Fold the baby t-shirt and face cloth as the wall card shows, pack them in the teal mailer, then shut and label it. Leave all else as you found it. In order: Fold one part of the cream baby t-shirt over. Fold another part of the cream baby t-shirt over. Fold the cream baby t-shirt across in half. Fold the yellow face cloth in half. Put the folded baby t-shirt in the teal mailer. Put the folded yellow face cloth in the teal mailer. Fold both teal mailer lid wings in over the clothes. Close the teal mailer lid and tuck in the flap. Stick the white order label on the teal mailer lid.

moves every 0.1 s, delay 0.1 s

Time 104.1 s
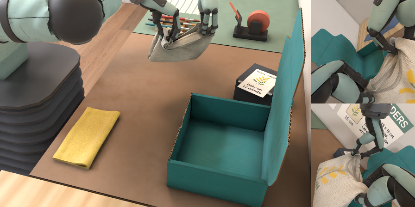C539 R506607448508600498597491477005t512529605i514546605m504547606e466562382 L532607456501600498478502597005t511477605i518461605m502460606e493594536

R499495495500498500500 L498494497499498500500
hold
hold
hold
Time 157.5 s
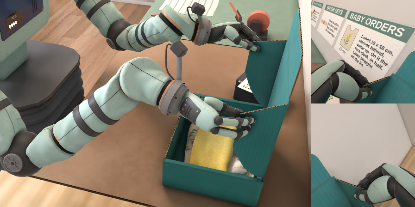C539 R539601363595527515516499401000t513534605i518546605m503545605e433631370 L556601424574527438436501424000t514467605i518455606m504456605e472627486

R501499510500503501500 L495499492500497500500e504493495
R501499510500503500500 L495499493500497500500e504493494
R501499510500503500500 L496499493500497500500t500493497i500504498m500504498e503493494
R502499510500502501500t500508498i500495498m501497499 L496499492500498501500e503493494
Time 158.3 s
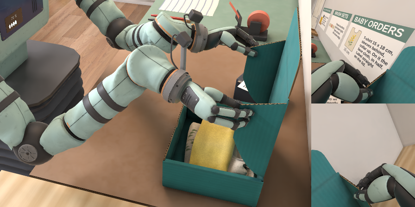C539 R540601368596527506507500400001t514534605i518548606m504547605e436632378 L554601419579527445443501418001t514468604i518454605m503455605e472623481

hold
R497501505 L495501499499502500500
R493502507 L491503499498502499500e501503506
R492503508500498501500 L489504500498501498500e502503508
R492504507 L489504500499501498500e500504507
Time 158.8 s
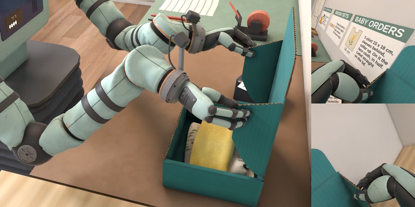C539 R539601368596527506506500400001t513534605i518548606m504547606e435634379 L553601419579526445443500418001t514468604i518454605m503455605e472624482

R492505507500499501500 L490505500499502499500e498505506
R493505507 L490505500499502499500
R493505507 L490506500498501498500
R493506506500498502500 L490507500
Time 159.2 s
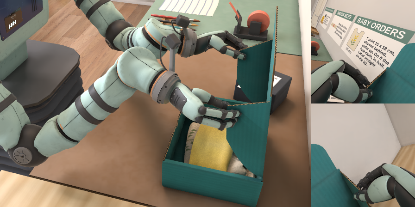C539 R534603370596527506506499400002t513533606i519548606m504548606e432636379 L548604420580522444443501418002t513468604i518454606m503454606e471626485

R493507506 L490507500499501499500
R493507506 L490507500499502498500
R493507506 L491508501498502498500
R493508506 L491508501498501499500
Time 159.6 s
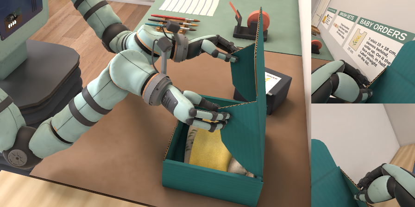C539 R530606371596528506507499400003t512533606i519549606m504548606e428638380 L544606421581518444443501418002t513468604i518453606m503454606e468630487

R493509505500499502500 L491509501499501499500
R493509505t503509497m500494497 L491509501499502498500
R494509505e493504499 L492510501498502499500e490509504
R494509505e493504498 L492510501498501499500e487510501
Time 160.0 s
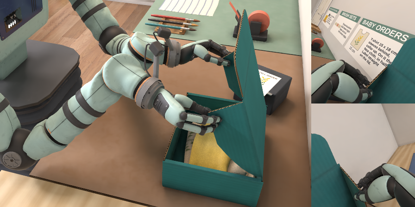C539 R526609373596528506507499400002t512533605i519549606m504547606e424641381 L540609422581514443442501418002t513468604i518453606m503454606e465633489

R493510505501499502500e492504499 L492511501499501498500e486510501
R494510504e492504500 L492511501499502498500e486509502
R494511504 L493511501499502499500e485509501
R494511504500498502500 L493511501499502499500e484508501
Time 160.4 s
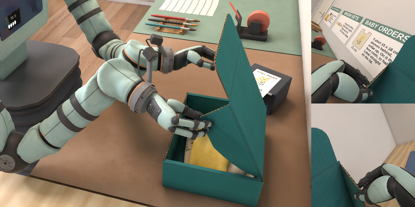C539 R523613373596529506506500400002t513533605i519549606m504546605e420643381 L537614423581509442442501419002t513468604i518453606m503454606e459638490

R494511504 L493512501498501498500e483508500
R495511503 L494512501498501498500e483508500
R497507502 L496508501e490505500
Le497501500
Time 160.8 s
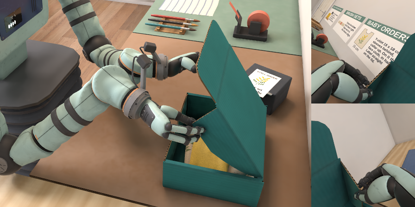C539 R520618374595529507507499400001t513534605i519549606m504546605e416645380 L534618424581505442441501419002t514468604i518453606m503454606e451642490

hold
hold
R500503502500499503500 L499503499
R498505502500499504500 L498505500501502501500
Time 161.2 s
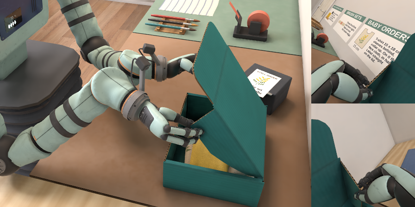C539 R520618374595530507507499400001t513534605i519549606m504546605e415645380 L534619424581505441441500419002t514468604i518453606m503454606e450642490

R498505502500500504500 L497506501501502502500
R498505502500500504500 L497506500501502502500e502501505
R498506502500499504500 L498506500501502502500e504501505
R498506502500499504500 L498506501e502501504
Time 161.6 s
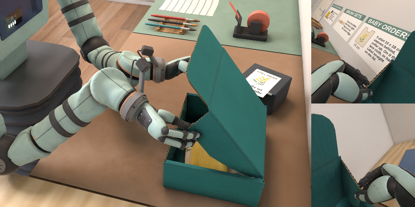C539 R519621374594534506507499400001t513534605i519549606m504546605e414645381 L533621425580507440440500420002t513468604i518454606m503454606e450643492

L498504500501501501500e501500503
L499502499501501501500
Lt500493498i499506498
hold
Rt501506498i499494498m500498499
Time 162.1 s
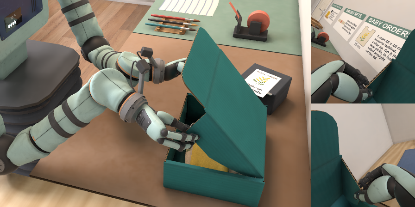C539 R518622374593536506507499400001t513534605i519549606m504545605e414646381 L532623425580508440440500420001t513468604i518454606m503454606e450643493

R500500502t500502500i499498500m500499500
R499500502t500499500i500501500m500501500
R498499501t500499500i500501500m500501500
R498498501500499501500t500498500i500501500m500502500
R496497501500499501500t500497500i500502500m500502500
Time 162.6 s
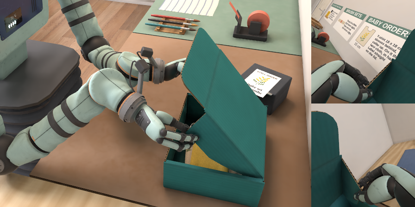C539 R517622374593537507507499400004t513533605i519551606m503547605e414646382 L532623425580508440440500420001t513468604i518454605m503455606e450643493

R493496501499498502500t500493499i500505499m500506499
R490495501498497502500t500489499i500510498m500510499
R489494501497497503500t500485500i499515498m500516499
R489493500497497504500t500483500i499520498m501521499
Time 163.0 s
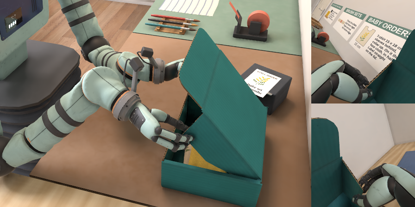C539 R514621375591539509511498401021t513525605i519559605m503556605e412646381 L532623425580508440440500420001t513468604i518454605m503455606e450643493

R490492498497496504500t500482500i499518499m501524498
R492491495496495504500t500483500i500513501m500517500
R492490493495495504500i500504501m499506501
R492488491495494505500e499494481
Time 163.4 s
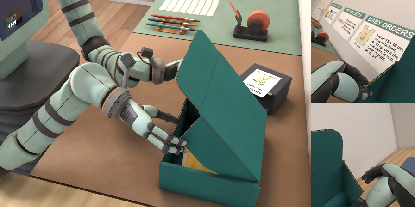C539 R510618373588546512517493402064t513504605i518581605m504581604e410646378 L532623425579508440439500420000t513468604i518455605m503455606e450643493

R491486488494493506500
R491485486493492507500
R492484485493492508500m500499500
R493482487493492508500
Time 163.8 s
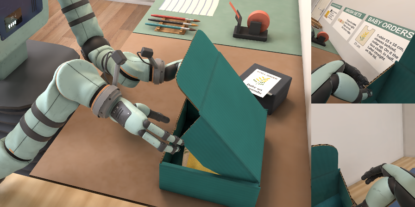C539 R506613367582555517529485405067t513500605i518579605m503579605e410643369 L532623425579508440439500421000t513468604i518455605m503455606e450643493

R494482489493492507500
R495482492492492507500e507485478
R497480494492492508500
R500479497493492508500
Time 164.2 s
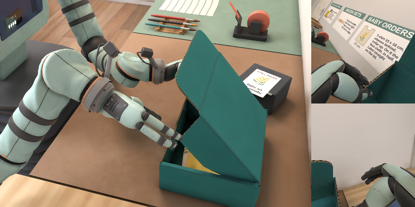C539 R504606363572566519543479412066t513500605i518579605m503579605e412637360 L532623425579508440439500421000t513468604i518455605m503455606e450643493

R502477501493492507500
R505475502493492507500
R507473502493492508500
R508472503493492508500
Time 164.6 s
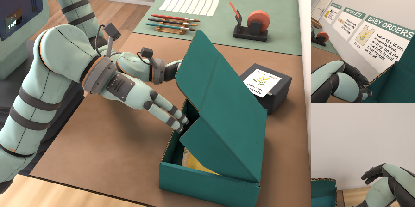C539 R506596362562576520556475421066t513500605i518579605m503579605e421629355 L532623425579508440439500421000t513468604i518455605m503455606e450643493

R509471503493492507500
R510473504493491507500e523470491
R511476505493491507500
R511481505493492507500
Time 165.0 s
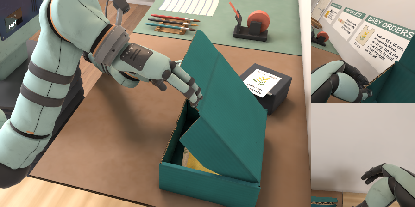C539 R510585363550585518568474432066t513500605i518579605m503579605e433617351 L532623425579508440439500420000t513468604i518455605m503455606e450643493

R511486506493492507500
R512490510492492507500
R513493515492491508500
R516494521492491508500
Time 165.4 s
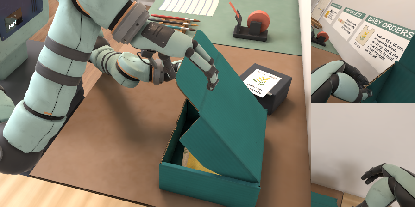C539 R515581367538592513579476444066t513500605i518579605m503579605e441606351 L532623425579508440439500420000t513468604i518455605m503455606e450643493

R518495526492491508500
R519496530493491507500
R518496532493492507500
R516496531494493506500
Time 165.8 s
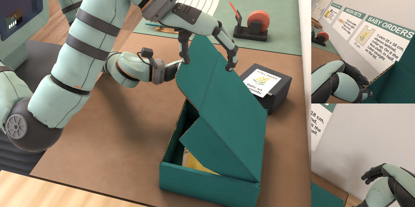C539 R522580376526596507588480457066t513500605i518579605m503579605e450598356 L532623425579508440439500420000t513468604i518455605m503455606e450643493

R515498529495494505500
R512502528496495504500e514494521
R510505527497495503500
R509509526497496502500
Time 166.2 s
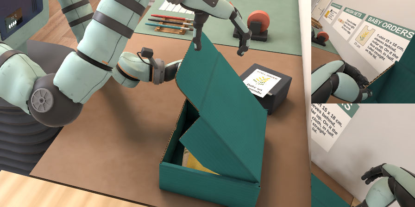C539 R529580390516599500593485468066t513500605i518579605m503579605e457592365 L532623425579508440439500420000t513468604i518455605m503455606e450643493

R508513524497497502500
R507512520498497502500
R505509515498498501500
R502504509499499501500
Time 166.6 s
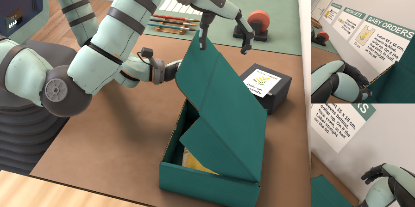C539 R533586400512599497595487473066t513500605i518579605m503579605e460593371 L532623425579508440439500420000t513468604i518455605m503455606e450643493

hold
hold
hold
hold
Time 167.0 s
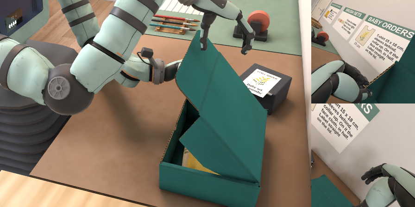C539 R533587401512599496596488474066t513500605i518579605m503579605e461593373 L532623425579508440439500421000t513468604i518455605m503455606e450643493

hold
R499499500
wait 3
R495501502
R491503503
R490503503500500499500
